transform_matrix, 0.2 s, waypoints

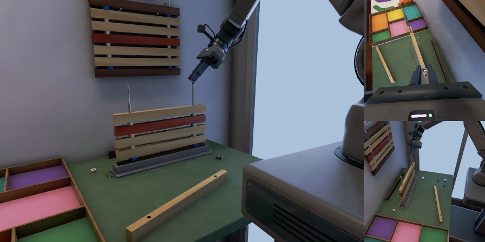R 638 34 285, 10 66 -74, 99 -15 0, 16. Base. Camera -103 461 315, 87 -45 -21, -46 -89 -1
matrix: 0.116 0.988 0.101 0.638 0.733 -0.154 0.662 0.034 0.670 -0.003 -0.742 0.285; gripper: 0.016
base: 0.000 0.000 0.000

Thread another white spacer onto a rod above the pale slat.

matrix: 0.112 0.988 0.102 0.639 0.732 -0.151 0.664 0.033 0.672 0.001 -0.740 0.276; gripper: 0.011
